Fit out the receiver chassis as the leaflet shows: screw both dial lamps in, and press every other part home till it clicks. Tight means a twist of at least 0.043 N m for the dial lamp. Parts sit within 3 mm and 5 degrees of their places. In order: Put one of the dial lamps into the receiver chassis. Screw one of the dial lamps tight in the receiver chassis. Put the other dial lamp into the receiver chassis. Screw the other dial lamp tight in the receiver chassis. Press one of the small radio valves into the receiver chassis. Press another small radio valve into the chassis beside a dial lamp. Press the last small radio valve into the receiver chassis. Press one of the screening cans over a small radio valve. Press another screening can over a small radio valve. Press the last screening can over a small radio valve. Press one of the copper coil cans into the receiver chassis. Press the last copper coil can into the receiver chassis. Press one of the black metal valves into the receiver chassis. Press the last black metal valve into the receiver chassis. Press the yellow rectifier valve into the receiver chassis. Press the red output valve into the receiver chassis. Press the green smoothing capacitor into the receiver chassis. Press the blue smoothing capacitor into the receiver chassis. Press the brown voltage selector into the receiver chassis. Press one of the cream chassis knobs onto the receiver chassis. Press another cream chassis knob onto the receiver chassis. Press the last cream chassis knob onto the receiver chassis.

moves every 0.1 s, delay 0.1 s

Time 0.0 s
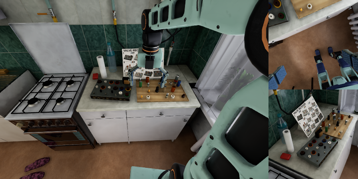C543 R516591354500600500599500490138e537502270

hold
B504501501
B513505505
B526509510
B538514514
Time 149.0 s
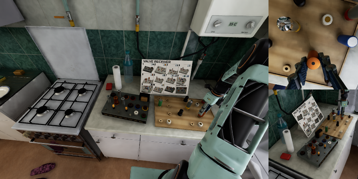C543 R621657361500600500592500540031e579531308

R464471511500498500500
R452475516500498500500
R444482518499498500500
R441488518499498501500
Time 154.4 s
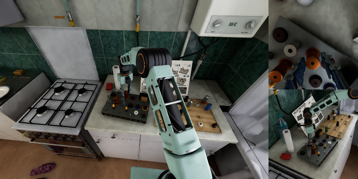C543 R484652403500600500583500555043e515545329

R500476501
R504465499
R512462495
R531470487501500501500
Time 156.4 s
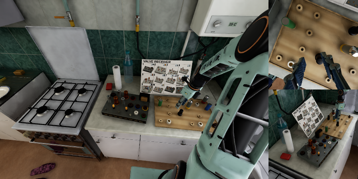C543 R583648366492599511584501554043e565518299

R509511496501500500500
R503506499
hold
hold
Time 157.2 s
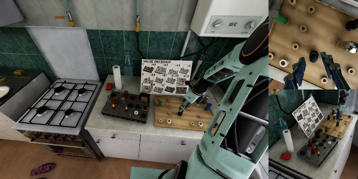C543 R586654365492599512584500554043e569521301

R500520499
R500515500
R500509500
hold
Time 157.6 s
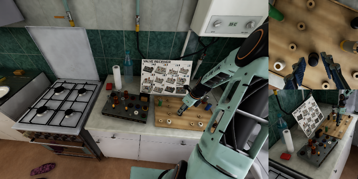C543 R586661365492599512584500554043e571524304

R500501500
R500500500500500500460
R500500500500500500460
R500500500500500500460
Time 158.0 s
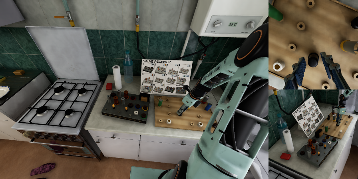C543 R586661365492599512584500554034e571524304

R500500500500500500465
hold
hold
hold
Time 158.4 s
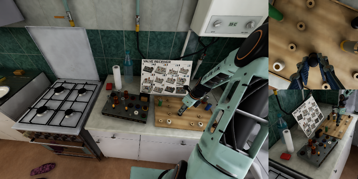C543 R586661365492599512584500554023e571524305

hold
R500490500
R499478500
R494468502
R485465505500499500500
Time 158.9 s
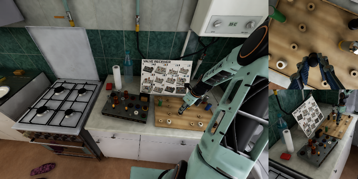C543 R585653365492599512584500553023e568520301

R470467511
R455472515500498500500
R446478519
R443483520499498500500
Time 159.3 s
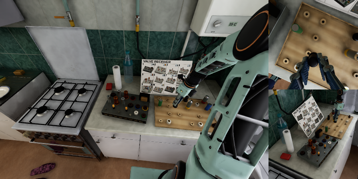C543 R567640371492599512583500555023e557514298

R441484522
R439484522500498501500
R439485521
R439485521501498501500
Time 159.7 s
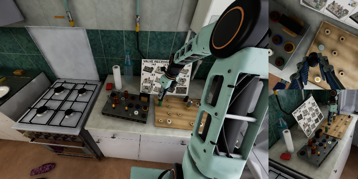C543 R541633381492599511582500557023e547514301

R439485521
R439484520500498500500
R439484520500498500500
R438486520501498501500
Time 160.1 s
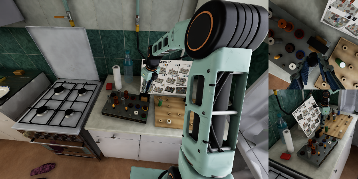C543 R514627390492599510580500560023e537517306

R439488521501498501500
R440489521
R439493522500498500500
R439499521
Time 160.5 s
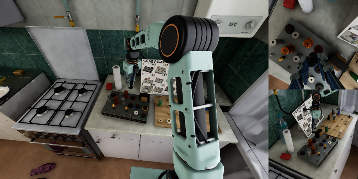C543 R487622399492599510579500562023e525525315

R440509520501498501500
R441518519501498501500
R451532516501498501500
R464542512
